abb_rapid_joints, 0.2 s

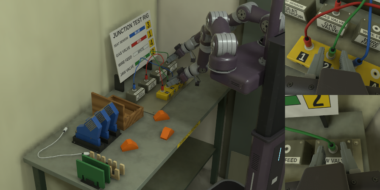R joints 1 85 33 18 91 18 -109, 706 -126 95, 66 30 -68, 43 -90 1, 36. L joints -36 70 51 41 -99 49 158, 524 53 72, 69 41 -60, 51 -86 -1, 36. Torso joints 909. Base. Camera -1077 1699 1381, 64 -57 -52, -67 -75 0
T_ROB_R: MoveAbsJ [0.5,85.0,32.9,18.2,90.7,18.1,-109.4], vmax, fine, tool0;
T_ROB_R: g_MoveTo 35.6;
T_ROB_L: MoveAbsJ [-36.5,70.0,51.2,41.1,-98.8,48.7,157.6], vmax, fine, tool0;
T_ROB_L: g_MoveTo 35.6;
Set_torso [908.5];
Set_base [0.0,0.0,0.0];

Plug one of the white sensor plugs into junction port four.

T_ROB_R: MoveAbsJ [2.1,67.4,54.7,16.1,95.4,19.3,-115.6], vmax, fine, tool0;
T_ROB_L: MoveAbsJ [-39.7,62.0,55.5,46.2,-96.8,49.9,159.4], vmax, fine, tool0;
Set_base [0.1,0.1,0.0];
